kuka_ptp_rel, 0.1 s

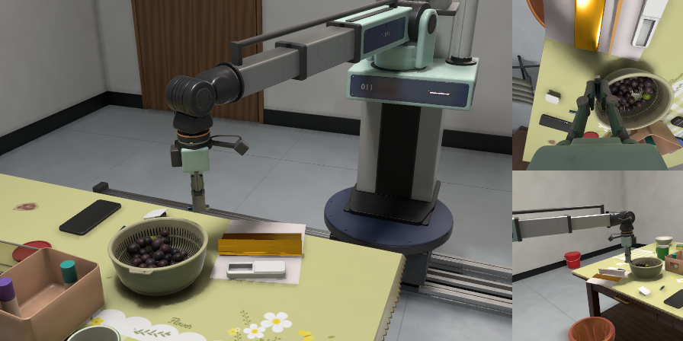R joints 18 88 194 177 0 -89 41, 839 -257 114, -1 0 -100, 86 51 -1, 9. Torso joints 405. Camera 1691 247 637, -83 -36 -42, -39 92 -2

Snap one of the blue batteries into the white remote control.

PTP_REL {A1 -1.55, A2 -0.03, A3 2.0, A4 2.0, A5 0.02, A6 0.23, A7 3.37}
GRIP(6.0)
